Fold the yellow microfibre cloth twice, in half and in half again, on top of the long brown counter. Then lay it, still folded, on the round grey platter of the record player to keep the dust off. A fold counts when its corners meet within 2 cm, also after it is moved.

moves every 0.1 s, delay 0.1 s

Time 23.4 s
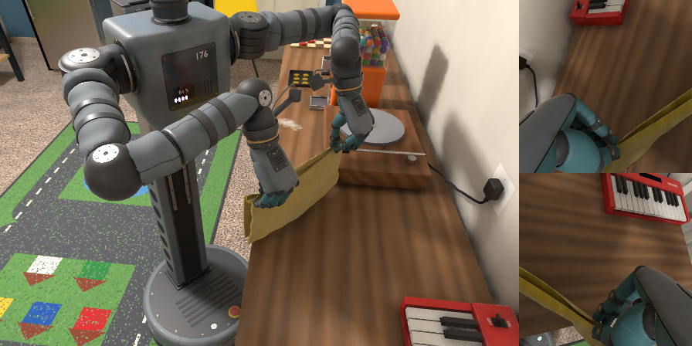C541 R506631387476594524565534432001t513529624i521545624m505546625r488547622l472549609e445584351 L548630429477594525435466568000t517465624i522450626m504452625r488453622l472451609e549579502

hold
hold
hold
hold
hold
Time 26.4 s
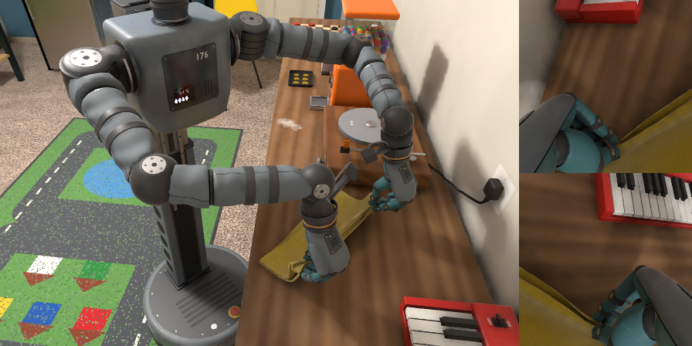C541 R531659361471591530563542434001t513529624i521544624m505546625r488547622l472549609e459595362 L573659403472591530437459566000t517465624i522450626m504452625r488453622l472451609e556590470

R509517488501500500500 L511517487501500501500
R504512492501500501500 L507512491
R499508496 L504508494
L500504498
hold
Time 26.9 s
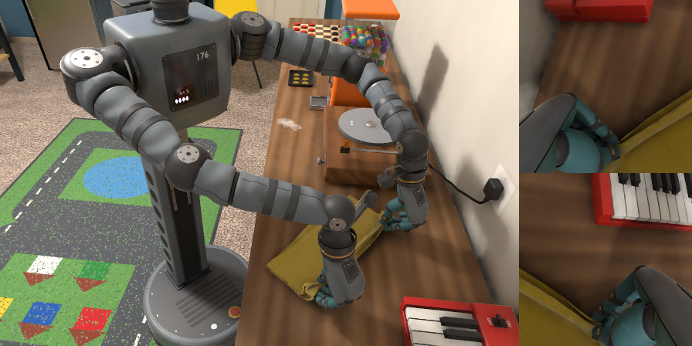C541 R536665356470590532562544435001t513529624i521544624m505546625r488547622l472549609e467597370 L578665398471591531437458565000t517465624i522450626m504452625r488453622l472451609e555593462

R492498503
L498499501501500500500
hold
hold
Rt507546477i497479488r500501500 Lt504455474
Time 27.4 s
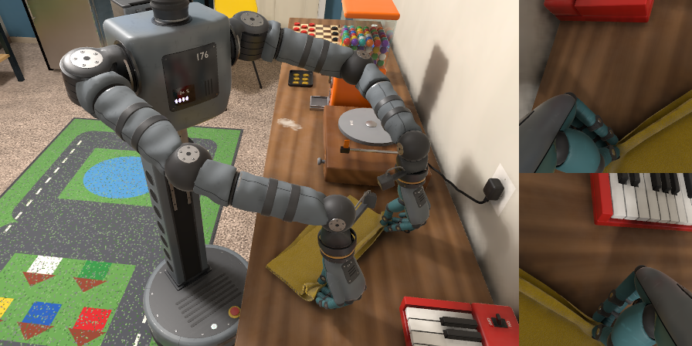C541 R536665356470590531562543435001t513529624i521544623m505546625r488547622l472549609e467597370 L578665398471590531437457565000t517465624i522450626m504452625r488453622l472451609e555593462

Rt505535486i499491495m500499498r499509501l498507502 L497499501t502467484i498515492m500502496r499492501l498492502
Rt503508497i500515502m499516501r499519501l497520502 Lt499496497i499491500m500488499r499479501l497482502
Rt502486500i501533502m499535502r499527500l500530500 Lt498520500i501475500m500470500r499468501l500470500
Rt503479501i503535501m499529500r500527500l502523499 Lt498527501i503476500m501473500r500478500
Ri502525499m500517499r501516499l502513498 Lt499526501i502477499m501479500r501490499
Rt500491500i501508499m500506499r501507499l502506499 Lt500510500i500490499m500492500r501495498l502493499
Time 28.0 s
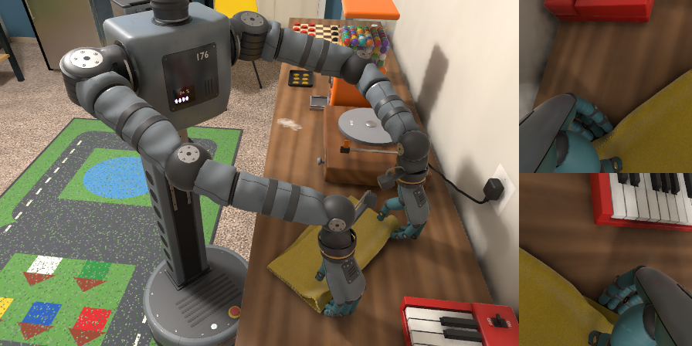C541 R536665355470590531562544435051t515514624i521581626m504579626r487579623l472579610e467597370 L578665398471590531437457565049t515486624i521422626m504422625r487423623l472421610e555593462

Rt500499500 Lt500501500i500497499m500498500
Ri500498500m500501500 Li500501500
hold
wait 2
R493498503
R495496502498500497500 L498497500498500498500
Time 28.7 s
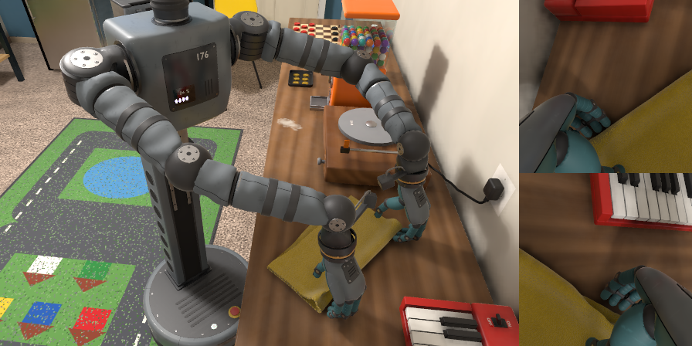C541 R536665355470590531562544435053t515513624i521581625m504580625r487580622l473583610e467597370 L578665398471590531437457565053t515487624i521420625m504419625r487419621l473417610e555593462

R496492501495500494500 L499493500495500495500
R495486500492500492500 L499487500492500492500
R496482501490500490500e491492488 L498482500490500490500
R495477504489500489500 L496476503489500489500
R492471507488500488500 L492471507489500489500
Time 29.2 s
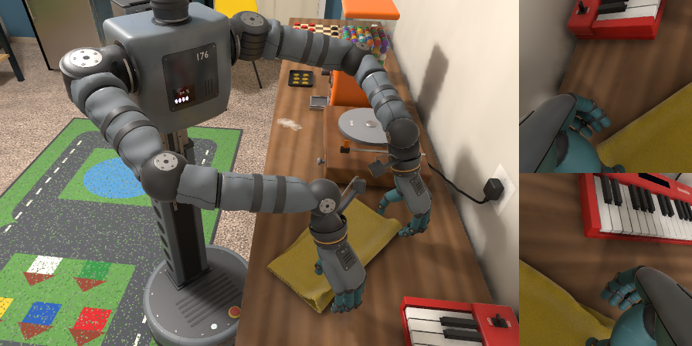C541 R537657355485597516568522430052t515513624i521581625m504580625r487580622l473583610e457594360 L579657397485598516432478570053t515487624i521420625m504419625r487419621l473417610e556590473

R485466513490500489500 L485466513490500490500
R478463520492500491500 L478462519491500492500
R474464525494500494500 L473464524494500494500
R472467528496500496500e497485496 L471468527496500496500
R473474526e500485498 L473474525498500498500
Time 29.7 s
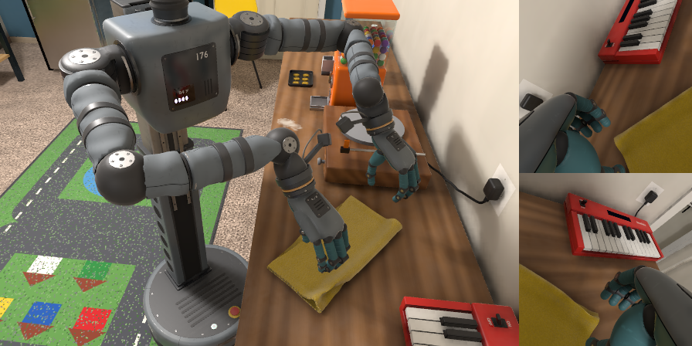C541 R527638365501600500569500428052t515513624i521581625m504580625r487580622l473583610e446586351 L569638408500600501430499572053t515487624i521420625m504419625r487419621l473417610e553583493

R476480523499500500500 L476479522
R481486518 L480486517
R486490512 L486491512
R491495507 L492495506
L496498502500501500500
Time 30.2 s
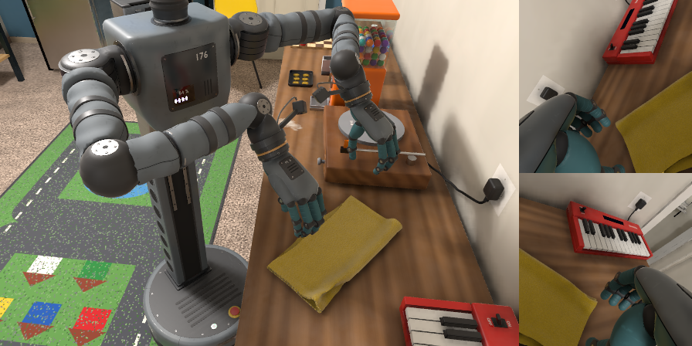C541 R519630374501600499569499428052t515513624i521581625m504580625r487580622l473583610e445582350 L561630416500600500430500572053t515487624i521420625m504419625r487419621l473417610e549580501

L497500500
hold
hold
hold
R497501501500495500500 L500500498500504500500
R496501501500490500500 L503500495500508500500
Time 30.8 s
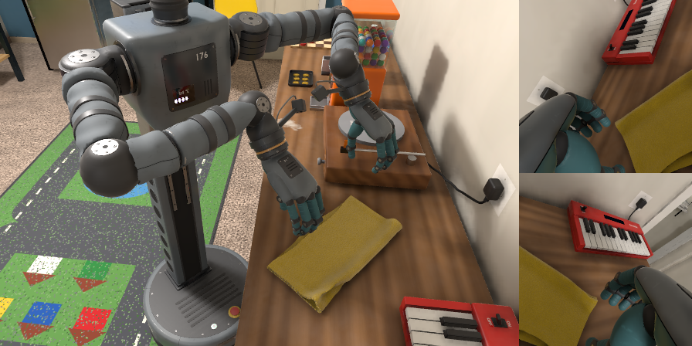C541 R519630374500600500571499430052t515513624i521581625m504580625r487580622l473583610e444582350 L561630416500600500433500574053t515487624i521420625m504419625r487419621l473417610e549580502

R494501501500485500500 L505500492500514500500
R493501502500480499500 L506501489500519500500
R493502504500475499500 L506502486499523500500
R494503506500471499500 L506502484499527500500
R497503508500470499500e491500497 L506503482499528499500e509502481
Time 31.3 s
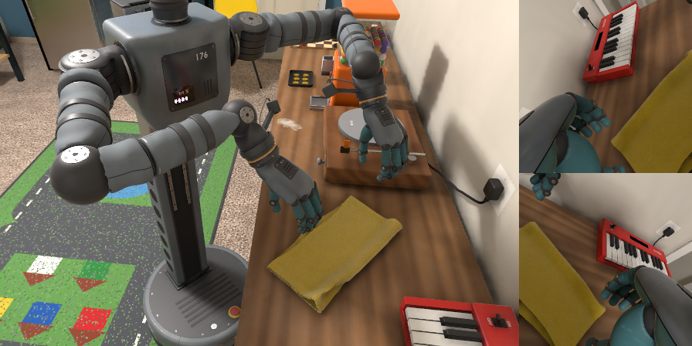C541 R516631376501600500593499465052t515513624i521581625m504580625r487580622l473583610e433583346 L566631409499600500465500594053t515487624i521420625m504419625r487419621l473417610e550581499

R499504509500469499500e496499499 L503504480499529499500
R501506511500469499500e503502501 L500506479499529499500
R502509513500469499500e508504502 L497508478499529499500
R505511515500469498500 L494510477499529499500
R508513518500469498500 L490513476499529500500
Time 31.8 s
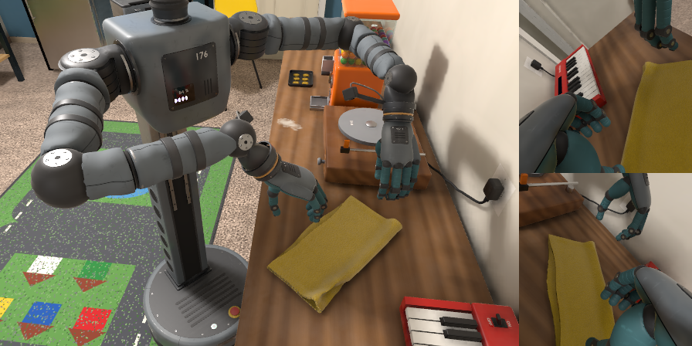C541 R519635382503600501597497523052t515513624i521581625m504580625r487580622l473583610e431583346 L567635397499600498519502598053t515487624i521420625m504419625r487419621l473417610e555584485

R512518522500469498500 L486518473499529500500
R515523524501470498500 L483523471499528500500
R516529525501474498500 L481529473499524500500
R515533524500479498500 L480533476499519499500
R512534520500486498500 L482534482499513499500
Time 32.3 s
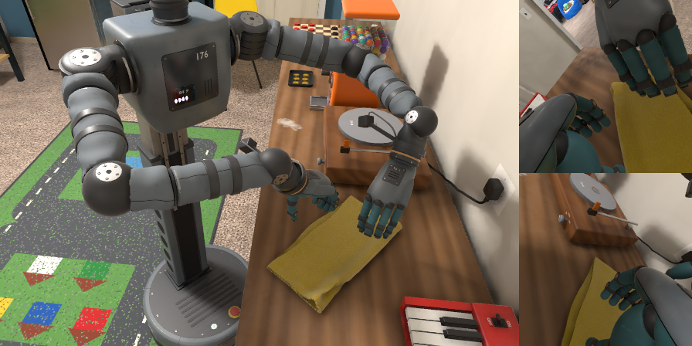C541 R528649394504600505574494567052t515513624i521581625m504580625r487580622l473583610e446594353 L558649381497600497562504578053t515487624i521420625m504419625r487419621l473417610e555593462

R508532514500492499500 L486532488499508500500
R504528508500496499500 L490527493500504500500
R501524505500498499500 L493523497
R499518503 L496517499500500499500e494507487
R498512501 L497511501
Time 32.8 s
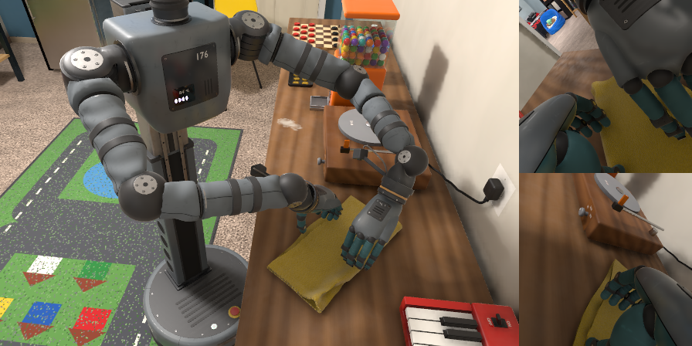C541 R532663399505600506567493573052t515513624i521581625m504580625r487580622l473583610e451604359 L554664377496600498568504573053t515487624i521420625m504419625r487419621l473417610e552600455

R497506500 L498505501
hold
hold
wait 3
L498498501
hold
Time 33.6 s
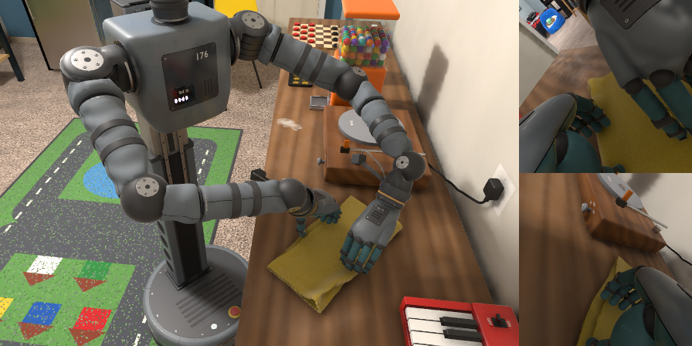C541 R532665399505600505568493573052t515513624i521581625m504580625r487580622l473583610e450605359 L555665377497600497568504573053t515487624i521420625m504419625r487419621l473417610e552600454

hold
hold
R497502501 L497502502
R497506502 L497506502
R497509503 L497510502
R497510502 L497511501
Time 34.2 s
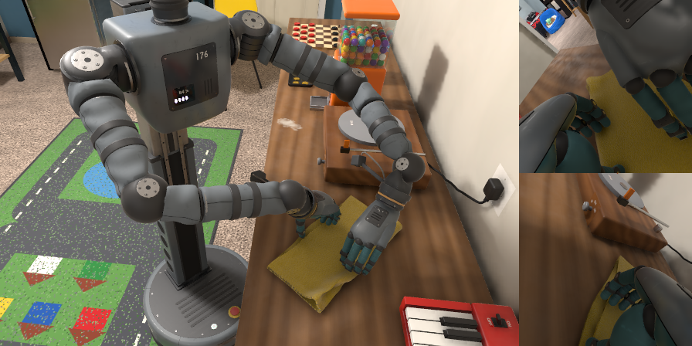C541 R532667399505600505568493573052t515513624i521581625m504580625r487580622l473583610e451606360 L555667377497600497568504573053t515487624i521420625m504419625r487419621l473417610e551602454

R497509501499501500500 L497510501
R497508501 L498508502
R497508501 L498507502500501499500
R497507500 L498506502500501500500
L498505502
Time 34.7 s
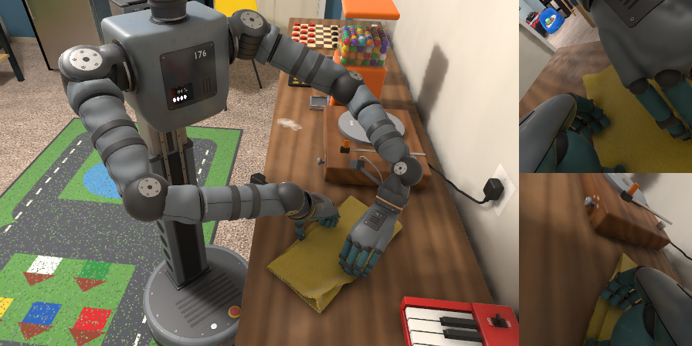C541 R532669399505600504568494573053t515513624i521581625m504580625r487580622l473583610e451607361 L555669377498600497568504573053t516488624i521420625m504420625r487419621l473417610e550603452

R497506500m500501500 Lt499498500m500500501
Rt500501500
hold
Rt500502500
Rt500506500i500495500m500496500r500495500l500497500 Lt499494500i500505500m500506500r500505500l500503500
R496505500 L497504502t499495500
R496504500i500495500m500495500r500495500l500497500 Li500505500r500505500l500503500
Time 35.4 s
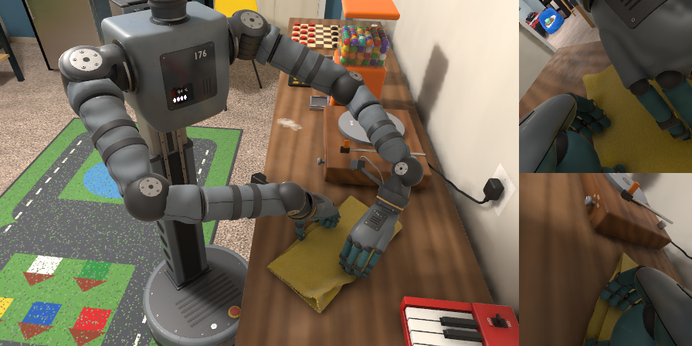C541 R532669399504600504568494573050t515513624i521577625m504578625r487577622l473580610e451607361 L555669377497600497568504573049t516487624i521423625m504424626r487423621l473419610e550603452

R497504500i500496500m500495500r500495500l500497500 L498503503t499495500i500505500m500506500r500505500l500503500
Ri500496500r500495500l500497500 Li500505500m500506500r500505500l500503500
R496503501t500505500i500496500m500495500r500495500l500497500 Lt499495500i500505500m500506500r500505500l500503500
Ri500496500m500495500r500494500l500497500 L497503502t499495500i500505500m500506500r500505500l500503500
Rt500505500i500496500r500494500l500497500 Lt499495500i500505500m500506500r500504500l500503500
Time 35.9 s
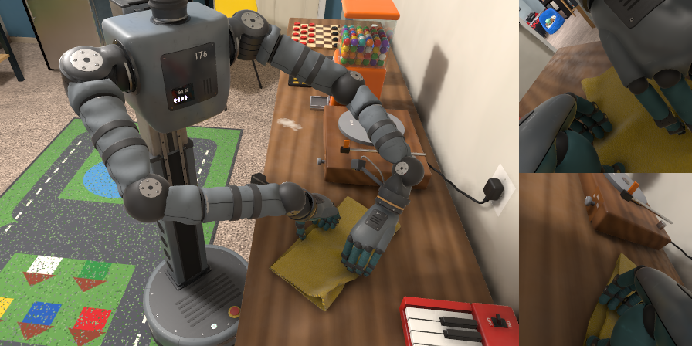C541 R532669399505600504568494573040t515516624i521571625m504571625r487570622l473576610e451607361 L555669377497600497568504573040t516484624i521430625m504431626r487430621l473424610e551603453

R497504501t500505500i500496500m500495500r500494500l500497500 Lt499494500i500505500m500506500r500504500l500503500
Rt500505500i500496500m500495500r500494500l500496500 Li500506500m500506500r500504500l500503500
Rt500505500i500496500r500494500l500496500 Lt500494500i500506500m500506499r500504500l500504500
Rt500505500i500496500m500495500r500494500l500496500 L497504502t500494500i500506500m500506499r500504500l500504500
R496505501t500506500i500496500m500495500r500494500l500495500 Lt500493500i500506500m500506500r500504500l500504500
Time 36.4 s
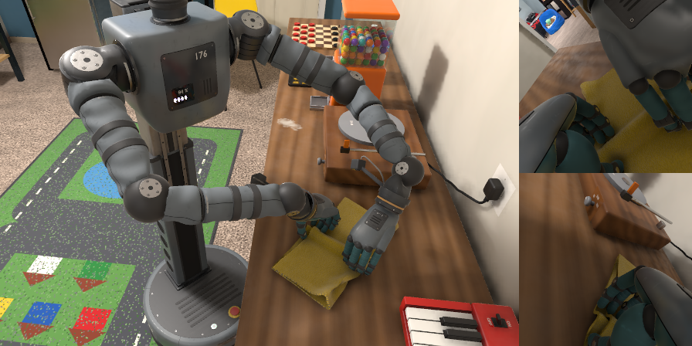C541 R532669399505600504568494573031t515519624i521565625m504565625r487561622l472570610e451607361 L555669377497600497568504573028t515481625i521437626m504439625r487436621l473429610e551603453

Ri500496500r500494500l500495500 Lt500493500i500506500m500505500r500504500l500505500
Rt501506500i500496500m500495500r500494499l500494500 Lt500492500i500507500m500505500r500504500l500505500
R496504500t501506500i500496500m500495500r500493499l500494500 Lt500492499i500507499m500506499r500504500l500505500
Rt501507500i500496500r500494499l500494500 Lt499491499i500508499m500506499r500505500l500506500
R496505501t501507500i500495500m500495500r500495500l500494500 Lt499491499i499507499m500506499r500505500l500506500
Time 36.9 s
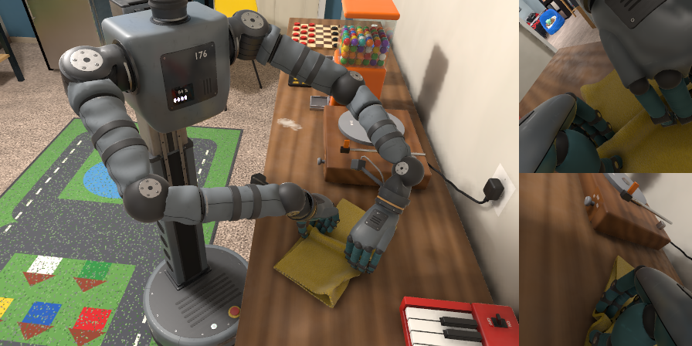C541 R532669399505600504568494573019t514524625i521559625m504558625r487552622l472561610e451607361 L555668377497600497568504573013t516474625i522446626m504446626r487443621l472437610e551603452

Rt501507500i500495500m500496500r500495500l500494500 L497504503t499495500i499506499m500505500r500505500l500506500
R496504501t501508500i500495500m500496500l500494500 Lt499499500i500506499m500506500r500505500l500506500
Rt501508500i500495500m500495500l501494500 Lt500489498i500506498m500503499r500506500l500508500
Rt501508500i500495500l501494499 Lt502470489i498516493m501508495r500506500l500509500
Rt501509499i500495499m500495500l501495499 L498504504t505454478i497523488m501512492
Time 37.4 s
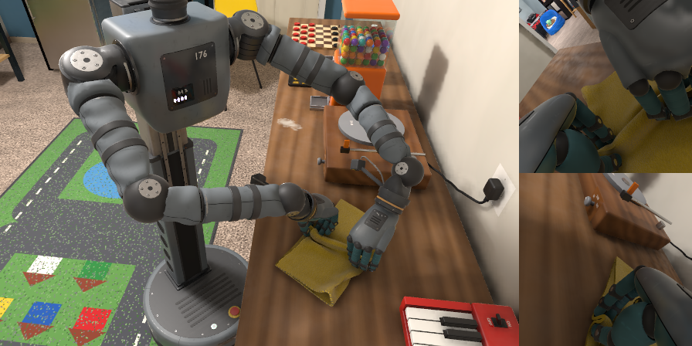C541 R532669399505600504568493573006t514531625i521552626m504553625r487548622l472552610e451607361 L555668377497600497568505573006t516472625i522452625m504450626r487451622l472448610e551603453

R496505501t501504499i500495499m500495500 Lt506451473i495524486m501514492
Rm501494500 Li495522487
Rt503523492i499491496m501496497 L497504502t506453474i496525486
R495505500t505540482i498482491m501492494 Lt506453474i496526485m501514493
Rt508551471i497476487m501489492
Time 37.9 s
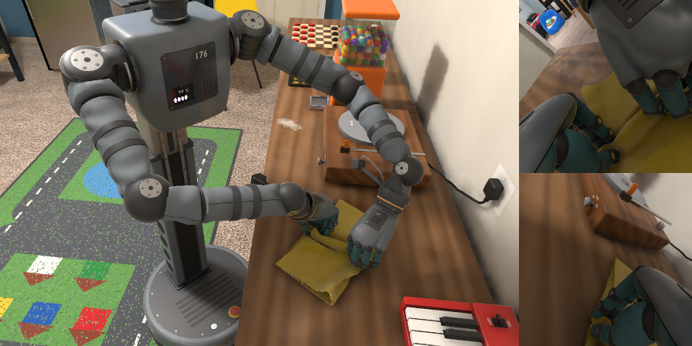C541 R532669399505600504568493573001t514533625i521548625m504551625r487548622l473549609e451607361 L555669377497600497568505573002t515468624i521451625m504451625r487453622l472451610e551603453

Ri497476487
Rt508547472 Lt507453473m502514492
Rt508547472i497475486
Rm500487493
hold
R495499501t506542478i497478489m500488494 L497500502t505458479i497523487m501512493
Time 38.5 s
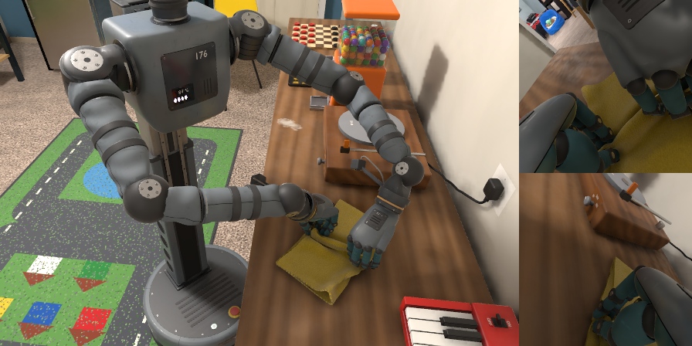C541 R532669399505600504568493573000t515535625i521549625m506551625r487548622l473549609e451607361 L555669377497600497568505573002t516468624i521451625m504452625r487453622l472451610e551603453

R495491501500500503500t505537482i497481491m499490495 L497493501499500500500t504463484i497520490m501511495
R495479500498500504500t504534485i498483492m498491496 L496480500498500501500t503466486i497519491m501510495
R493466498496500504500t503532487i498485493 L494466497497499502500t503469488i498518492m502509495
R490459495494500506500t504530488 L491458494496499503500t503471488i497517492m502509495
R487457491493500507500t504528489i499485494m500492497 L488457491495500504500t502472489i498516493
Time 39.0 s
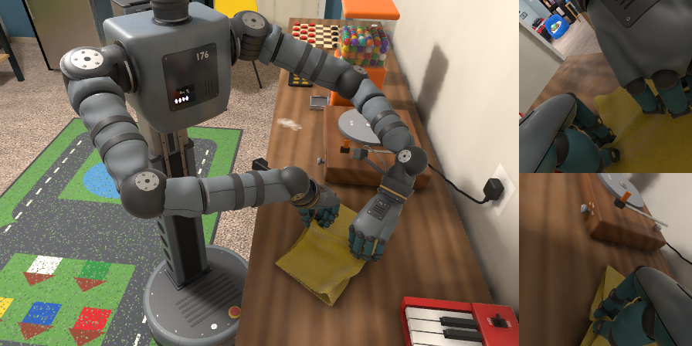C541 R530656397498600499568502573000t514535625i520550625m504551625r487548622l473549609e452598357 L553656375494600492568510573002t516467625i521450625m505451626r487453622l472451610e553599456

R485458487492500507500t504527489i499486494e510466497 L485458487495500505500t502473490i498515493m500509495
R482461484492500508500t503527490m501493497 L482460484494500506500t502474491
R479464482492500508500m501493497 L479463481493500506500m501508496e499493486
R476467479491500508500i494490496 L476467479493500506500t502475491i499515494e498494484
R474472476491500509500t504526490 L473472476493500506500e496498481
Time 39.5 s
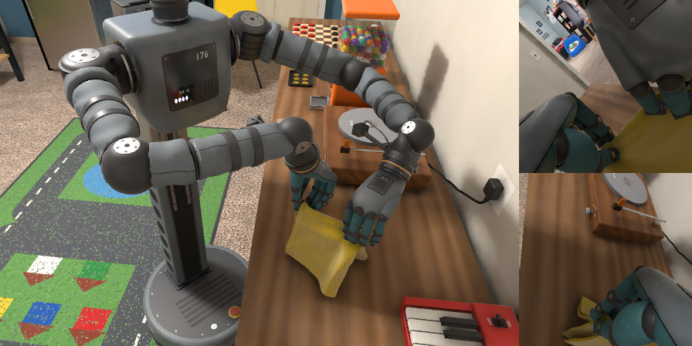C541 R520634387484597483566523571000t513536625i524547625m503551626r487548622l473549609e449580352 L543634365482597481566526571002t516466625i521449626m503451627r487453622l472451610e554594454

R472477473491500509500 L471477473493500507500t502476491
R472484473492500507500i499487495m502492496 L472484473493500506500
R475492477494500506500t506525491 L475492477494500505500
R480497482496500505500 L480497483496500504500
R486500488497500503500i496490496 L485499489497499502500
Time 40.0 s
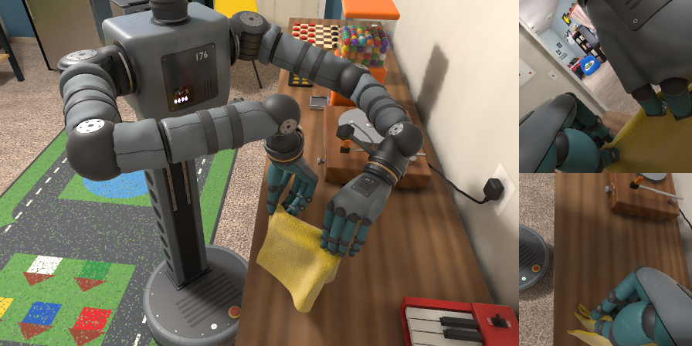C541 R506626373471591472562540567000t512538625i524544623m503552627r487548622l473549609e442573349 L529626351472592471563540567001t516466625i521449626m502451627r487453622l472451610e550595445

R491501493498500501500i496494497 L490501494
L495501498499500500500
R497501500
Ri498494497
hold
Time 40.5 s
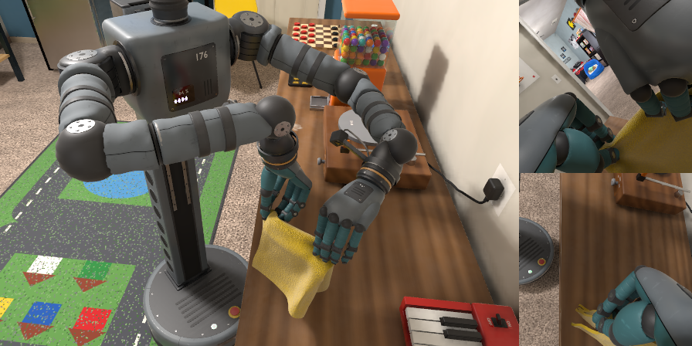C541 R504626371470591470562542566000t512540624i521543623m503553627r487548622l473549609e441573349 L527627349471591469562542566001t516466625i521449626m502451627r487453622l472451610e550596443

hold
hold
hold
hold
hold
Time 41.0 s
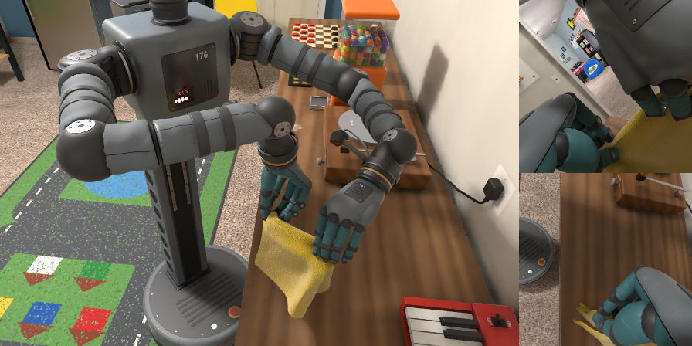C541 R504626371470591470562542566000t512540624i521543623m503553627r487548622l473549609e440573349 L527627349471591469562542566001t516466625i521449626m502451627r487453622l472451610e550596443

hold
hold
hold
hold
hold
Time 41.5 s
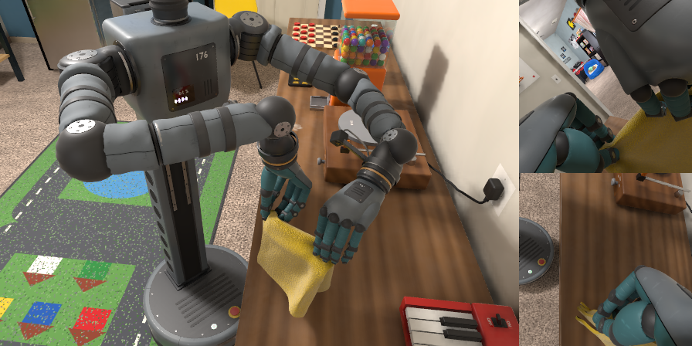C541 R504626371470591470562542566000t512540624i521543623m503553627r487548622l473549609e440573349 L527627349471591469562542566001t516466625i521449626m502451627r487453622l472451610e550596443

hold
hold
hold
hold
hold
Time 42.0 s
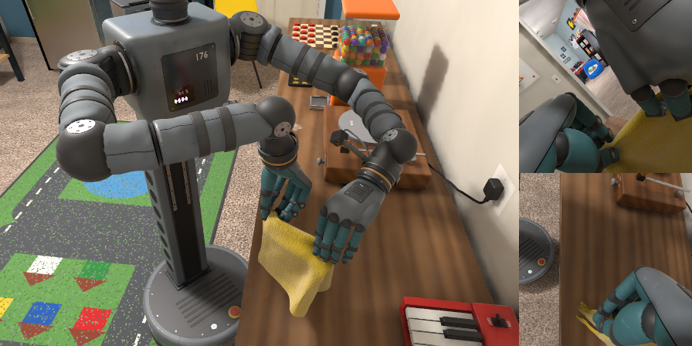C541 R504626371470591470562542566000t512540624i521543623m503553627r487548622l473549609e440573349 L527627349471591469562542566001t516466625i521449626m502451627r487453622l472451610e550596443

hold
hold
hold
hold
hold
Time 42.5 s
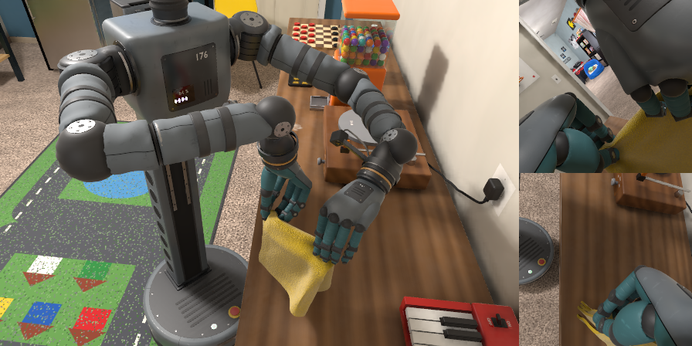C541 R504626371470591470562542566000t512540624i521543623m503553627r487548622l473549609e440573349 L527627349471591469562542566001t516466625i521449626m502451627r487453622l472451610e550596443

hold
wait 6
R500505504 L500504504
R503511507499500499500 L503510508
R508518512e521506509 L508516513
R511522516 L512520516
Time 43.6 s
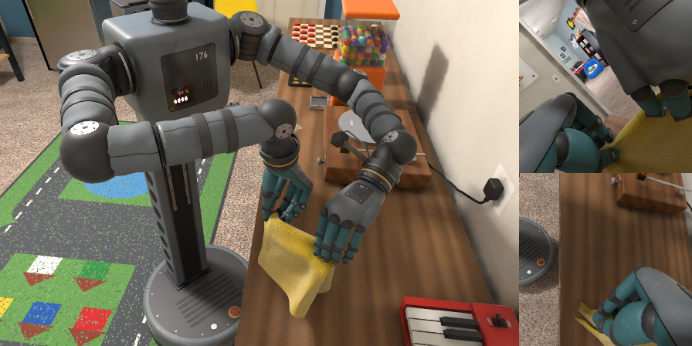C541 R506630373471591469562542566000t512540624i521543623m503553627r487548622l473549609e443574350 L529630351471591469562542566001t516466625i521449626m502451627r487453622l472451610e550598446

R515523519 L515523519
R517524522 L516524521e499509508
R517524523 L518524523e499508509
R517523523 L518523524e498509507
R518523524 L518522524e498509505
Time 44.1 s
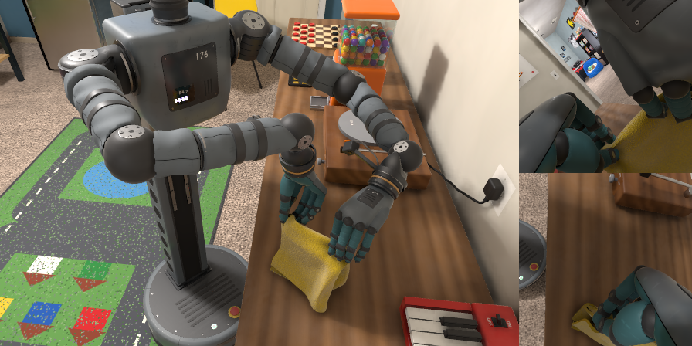C541 R516643384471590469562543566000t512540624i521543623m503553627r487548622l473549609e456580357 L540643362471591469562542566001t516466625i521449626m502451627r487453622l472451610e551603455

R519522524e530522528 L518521524
R518522524e527529530 L518521524
R517522523e526530533 L518521524
R515522522e525525535 L516522523
R514521520 L514521521
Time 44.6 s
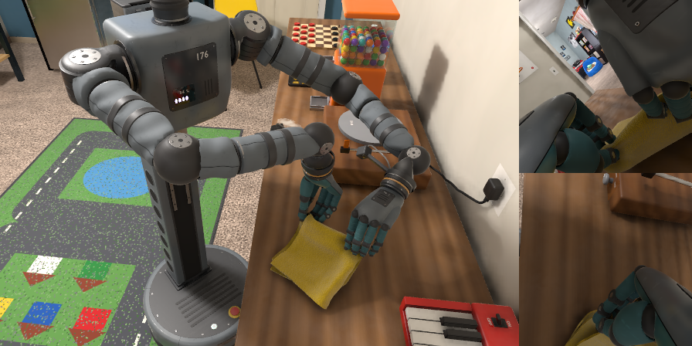C541 R528655397470590469562543566000t512540624i521543623m503553627r487548622l473549609e468592369 L551655375471591469562542566001t516466625i521449626m502451627r487453622l472451610e550607460

R511519516 L511518518501500500500
R507515513 L507515514
R504511509e512512526 L503511510500500500500
R501508506e509512522 L500507507
R498504503500499500500 L498502504
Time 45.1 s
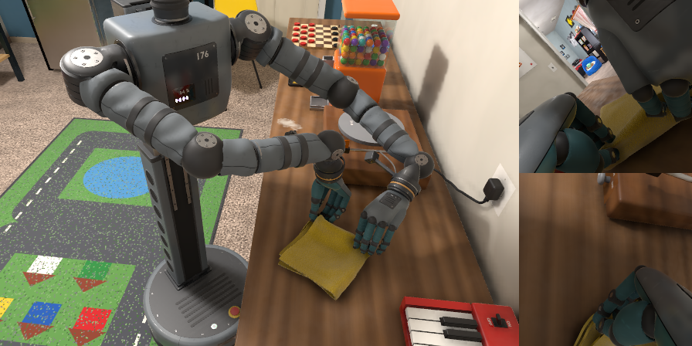C541 R535664404471591469562542566000t512540624i521543623m503553627r487548622l473549609e473598379 L558664382471590469562543566001t516466625i521449626m502451627r487453622l472451610e549609459

L497499502
hold
hold
Rt505518493i500497498m501493496r500502500l499502501 Lt501480493i499511496m502505497r500497501l499497500
Rt504500498i501514503m501506499r500509500l497514503 Lt500496497i501493501m501491499r499488501l497487502
Rt503481500i502529503m501524500r500524501l498527502 Lt499514500i501477501m499475500r498472501l498475501
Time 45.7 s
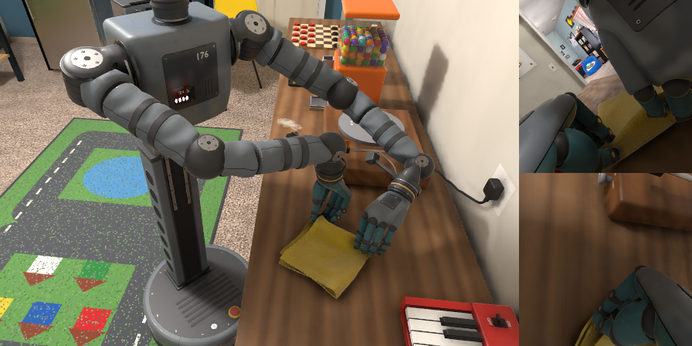C541 R535664404471590469561543567000t512540624i521545623m503555627r487551622l471553610e473599379 L558664382471591469562542566003t516466625i521449626m503449627r487450622l471447610e549609459

Rt503473500i501536503m501525498r499526501l500528500 Lt499521499i500473500m501473499r499471500l500473500
Rt501474501i498526500m501521498r501518499l502516499 Lt499522500i499476498m502479499r501480499
Rt500487500i497521497m501512497r501510498l502508498 Lt500511500m502489499r502490499l501490499
Ri497514497m501506498r501506499l501505499 Li500495499l502494499
Ri498511498l501504499
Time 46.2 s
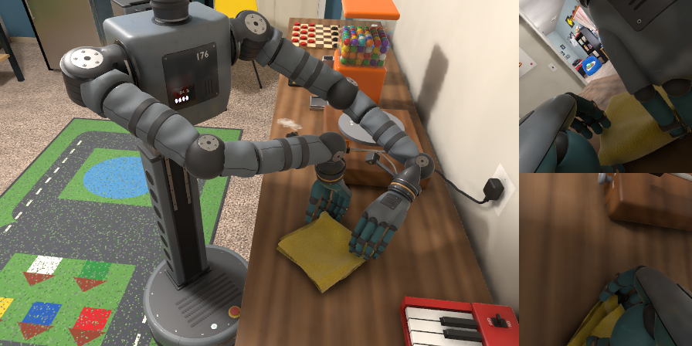C541 R535664404471590469561543567055t515513624i521582624m504585624r487578622l472580610e473599379 L558664382471591469562542566053t515487624i521420626m504420625r487420622l471420610e549609459

Rm501498499r500502500
Ri499504500m501495500
Ri499502501m502493501
Ri499501501m502492501
R497498501501500498500i499501501m502491501 L496498502502500498500
R497495502503500496500i499501501m502491500 L497497503504500496500
